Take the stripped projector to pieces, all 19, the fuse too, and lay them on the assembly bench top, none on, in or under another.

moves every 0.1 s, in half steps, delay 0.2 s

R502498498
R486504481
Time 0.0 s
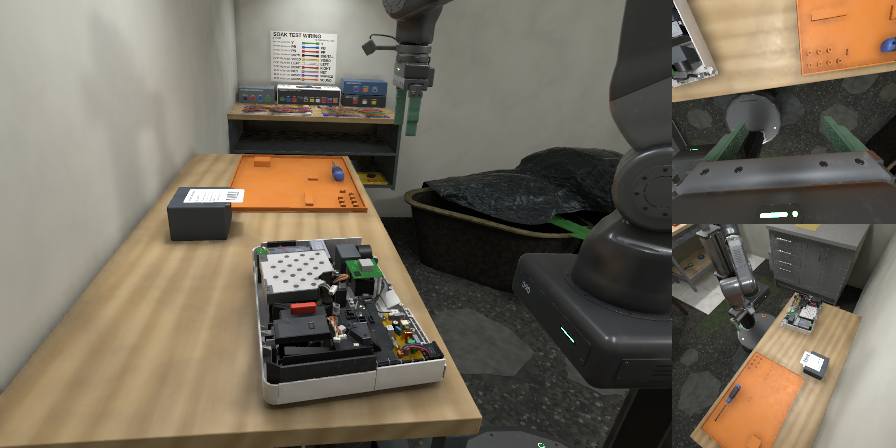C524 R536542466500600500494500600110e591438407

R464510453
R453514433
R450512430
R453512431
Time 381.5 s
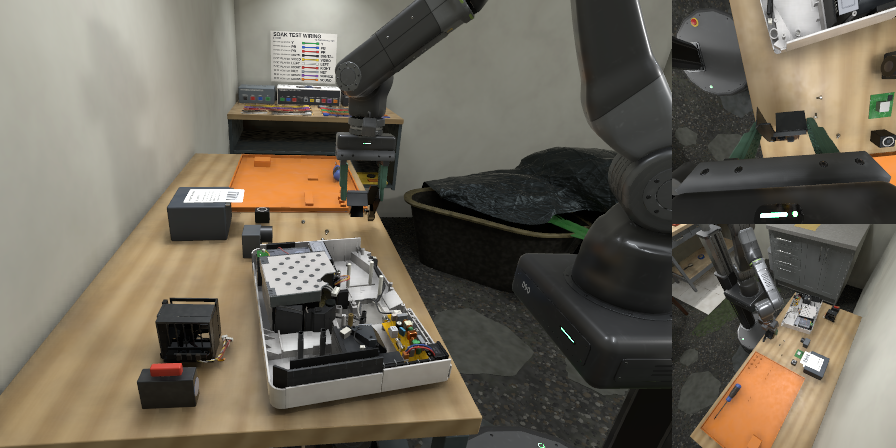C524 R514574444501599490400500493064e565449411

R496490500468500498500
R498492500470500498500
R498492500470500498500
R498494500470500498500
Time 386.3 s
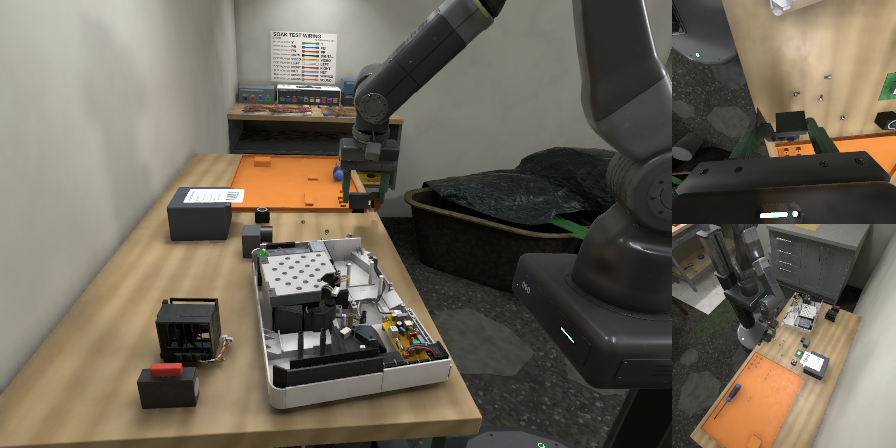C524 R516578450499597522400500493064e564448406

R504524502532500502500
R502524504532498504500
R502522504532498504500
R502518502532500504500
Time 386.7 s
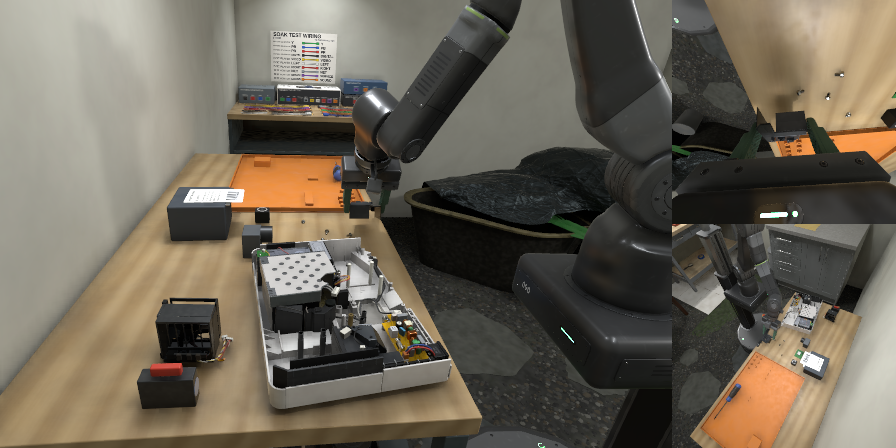C524 R517583451498589546400501493064e558452404

R502520500526500504500
R502522502518498505500
R502516502
hold
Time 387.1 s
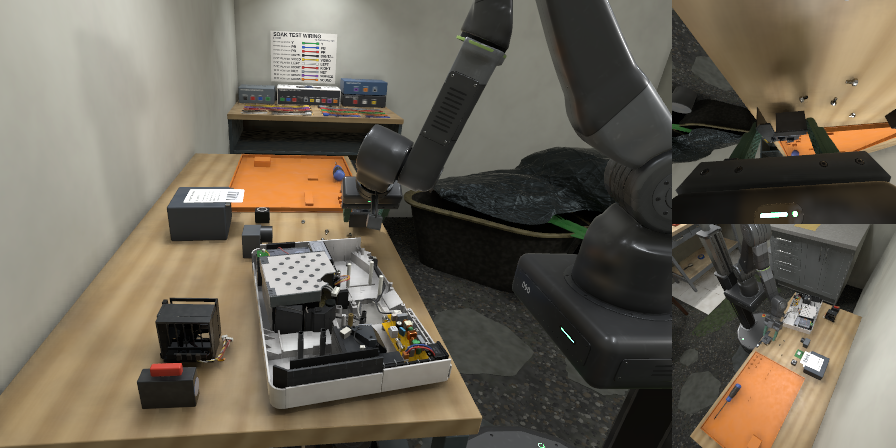C524 R517587451496577563400501492064e549459405

hold
hold
R504498500
R508500499
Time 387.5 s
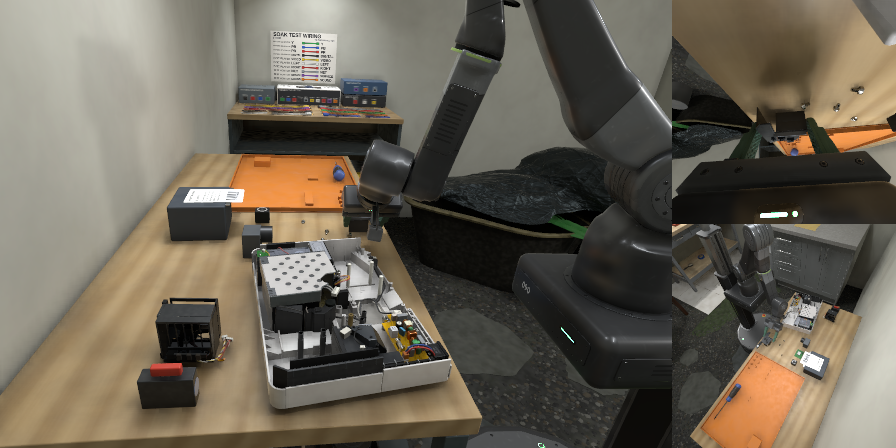C524 R517590451494574567400500491064e547461406

R508502497
R506504498
hold
R504500498
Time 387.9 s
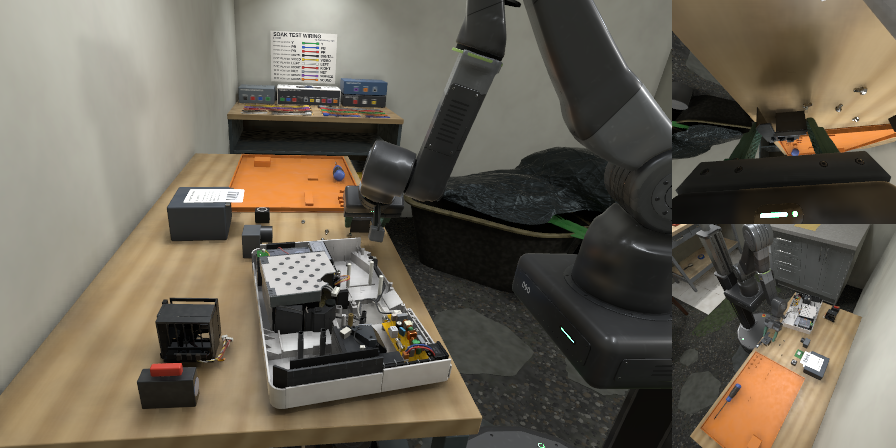C524 R518591451494574567400500491064e547461406

hold
hold
R502500500502500500514
R502500500502500500506
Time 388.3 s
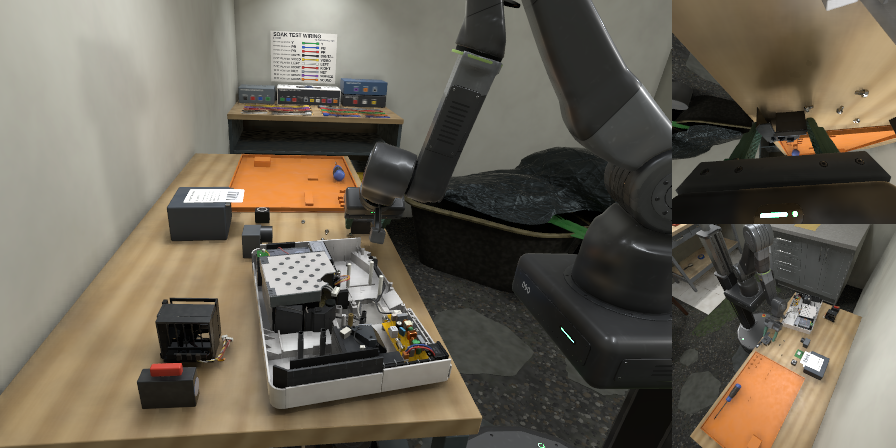C524 R518591451494574567400500491064e546461406

hold
hold
hold
hold
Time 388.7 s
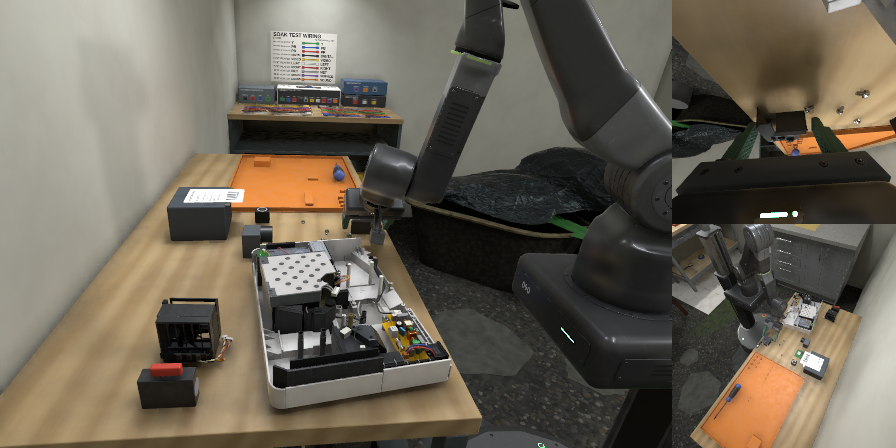C524 R518591451494573568400500491078e546462406

R502498500500500500507
hold
hold
hold
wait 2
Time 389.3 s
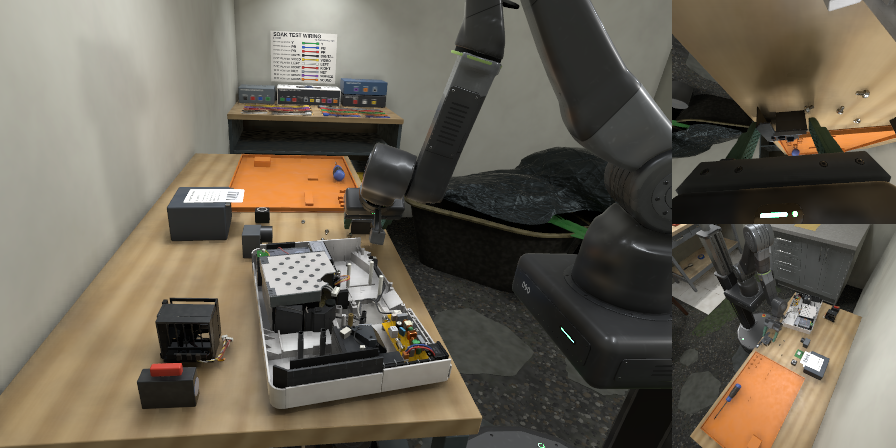C524 R518591451494573568400500491077e546462406

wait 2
R503480492
R503462486498502500500
R503454482496512502500
R502456478492520507493
R500464468491526509500
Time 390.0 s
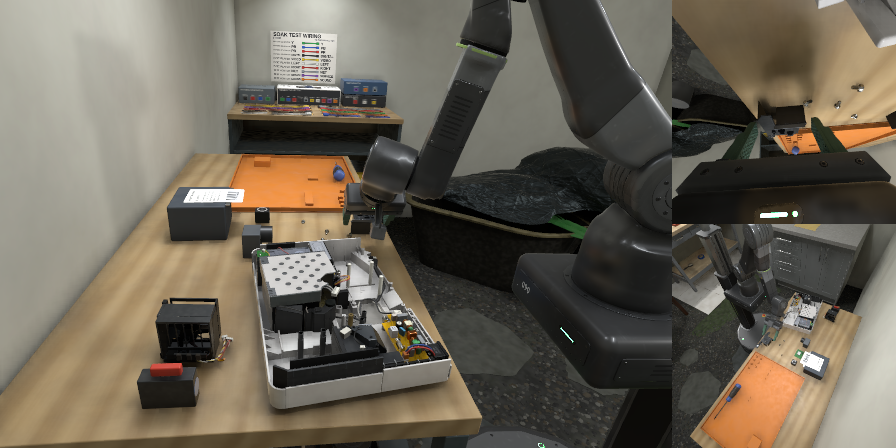C524 R518587450494574568400500492077e549458404

R499472460489530509484
R498478454487532507500
R498480454489532507474
R494482454489532509500
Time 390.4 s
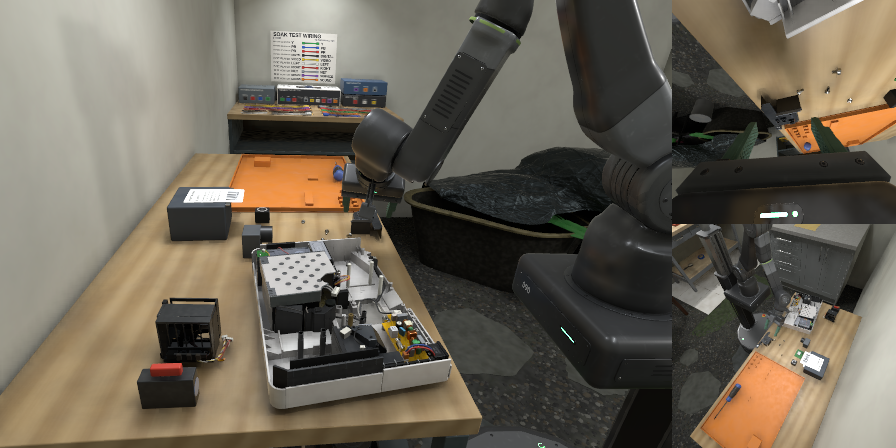C524 R518580443502578562401494511077e555453396

R494482452487530509491
R494484452487530509500
R496484454489532509491
R497484456489532507500
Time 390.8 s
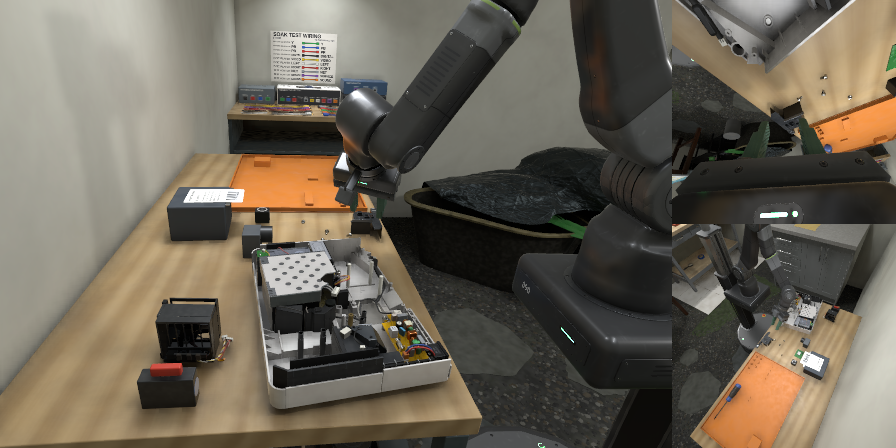C524 R517576433511584553407490534042e559450390

R497484456487530507491
R494486452487530509500
R494488452487532509491
R492492452487532509500
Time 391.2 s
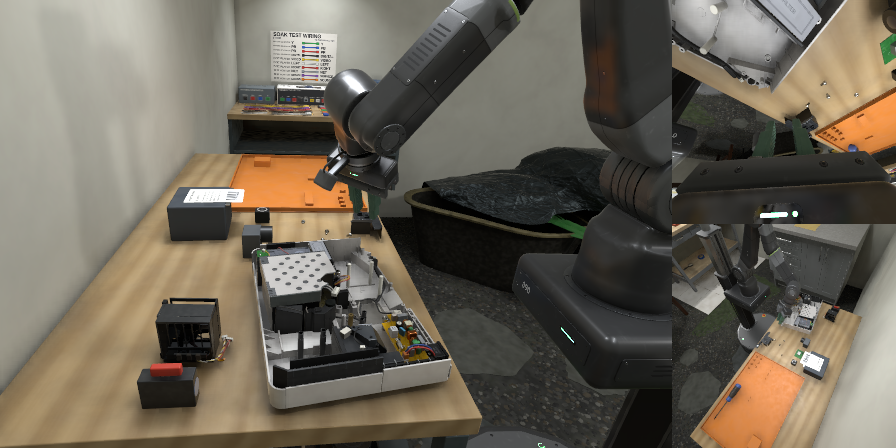C524 R516572423517589542418489556024e562448387

R490494453489530509500
R492496450489530507500
R492498450487530507500
R490500451487530509500
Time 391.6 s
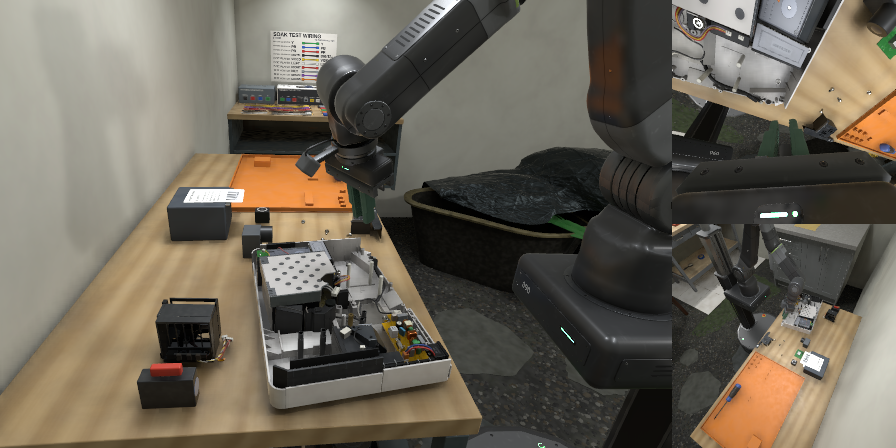C524 R514571413518594530432490573015e563447384

R490502451487532509500
R488504449487532509500
R486506449487530509500
R488506447489526509500
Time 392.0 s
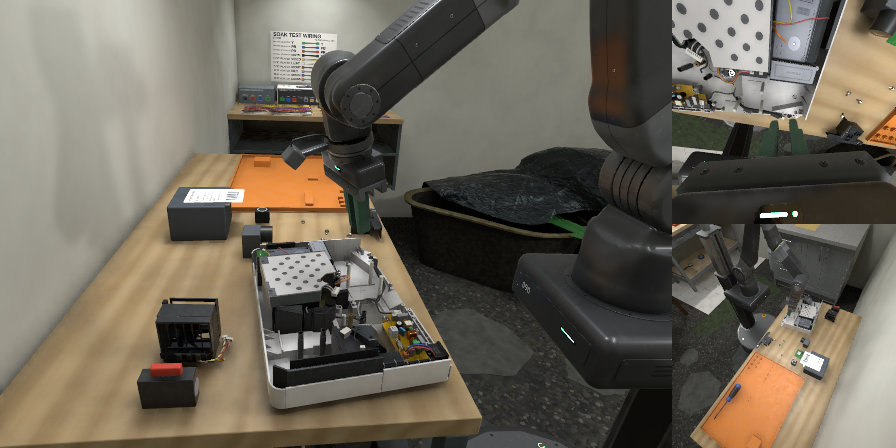C524 R512571402518597517452493587015e564447383

R488506447492520507500
R488508449496512502500
R488512453
R491512463498500500500
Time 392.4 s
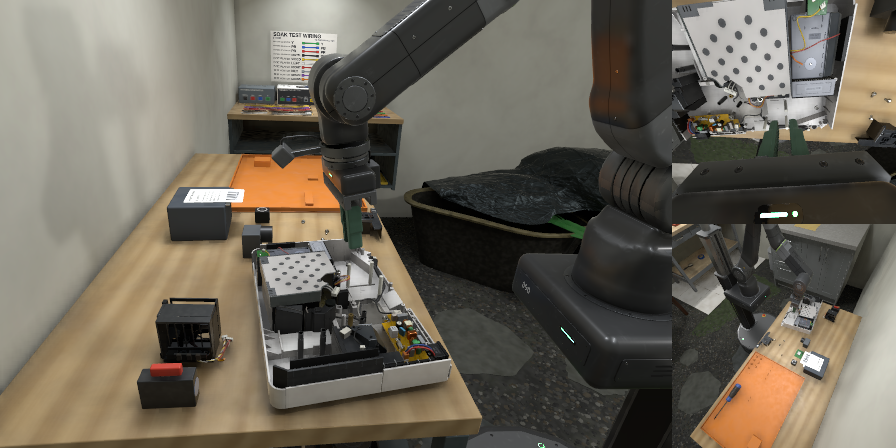C524 R508572391514599505472499596015e564447380

R494510474
R497506488
hold
hold
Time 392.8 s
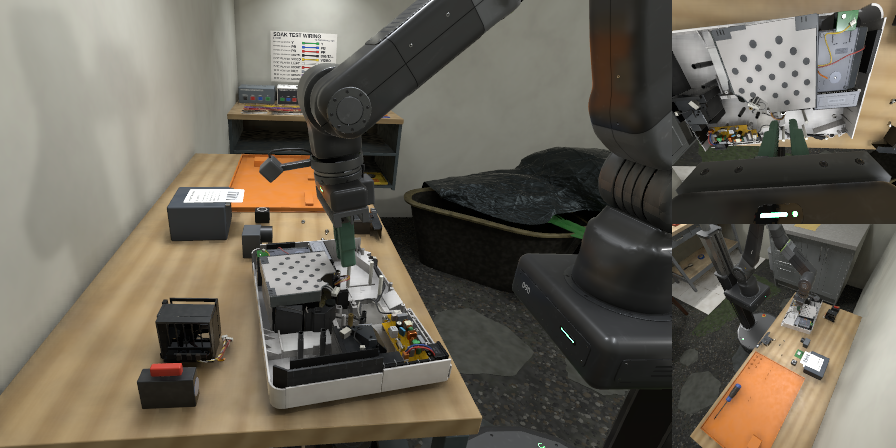C524 R506575381514599503475500597015e561450376

hold
hold
hold
R502500502
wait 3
R498502502498500506500
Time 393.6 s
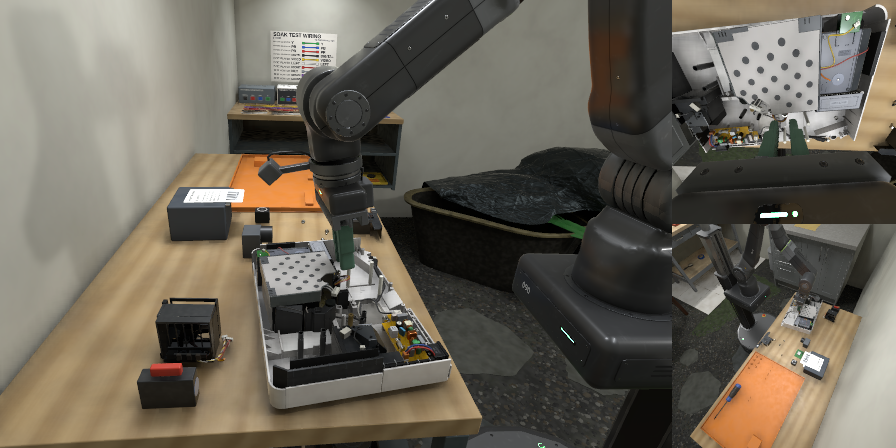C524 R505576381514599503475500597015e560450376

R494506504499500510500
R496508502499500508500
R500510500
hold
hold
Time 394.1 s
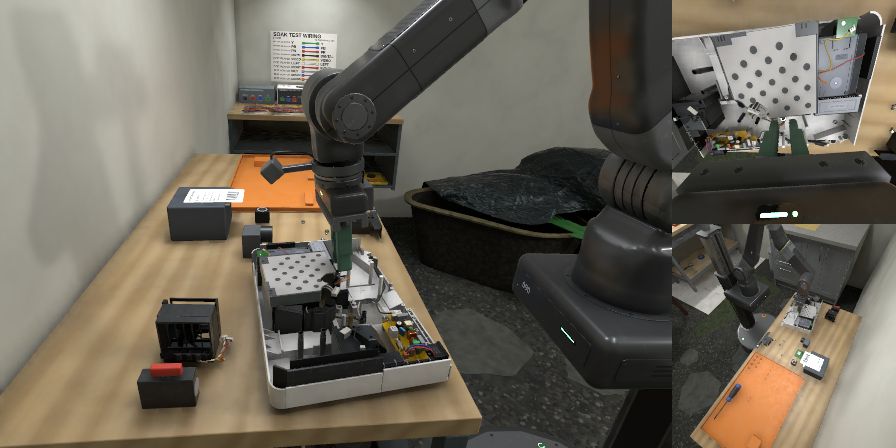C524 R504577381509600502475500597015e561450377

hold
R502504500
R502508500
R500508500
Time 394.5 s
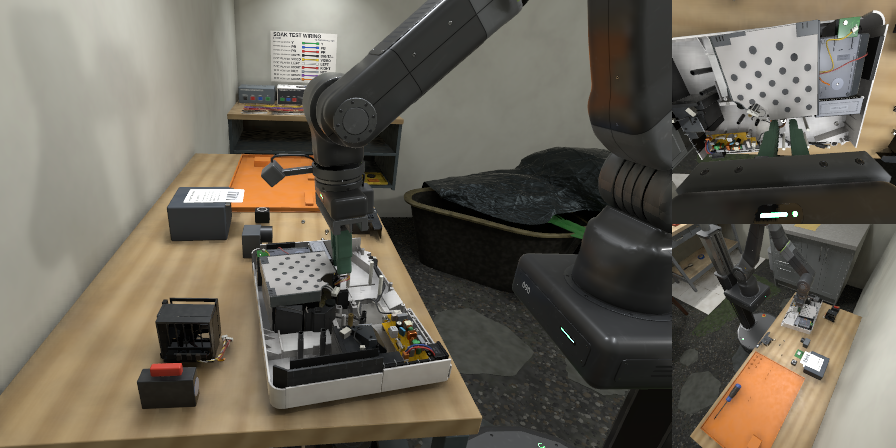C524 R504578381509600502475500597015e560450376

R500504500
R502502500
hold
hold
R502502502500500500497
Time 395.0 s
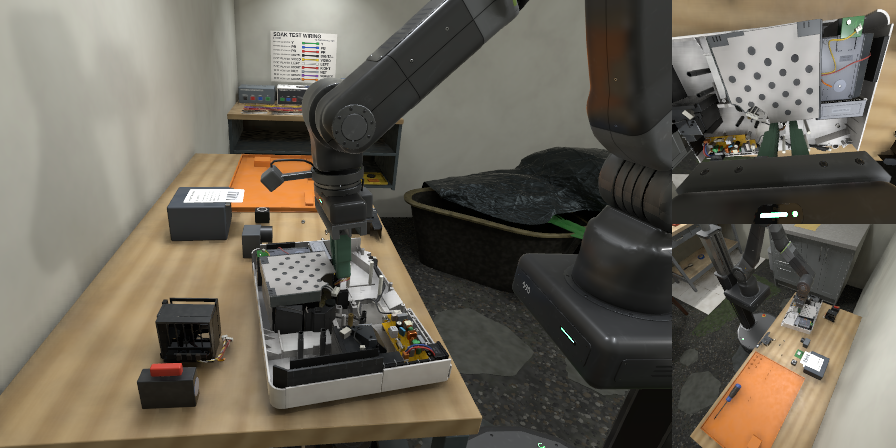C524 R504579381509600502475500597014e559451376

R502500502
hold
R502500502500500500497
hold
hold
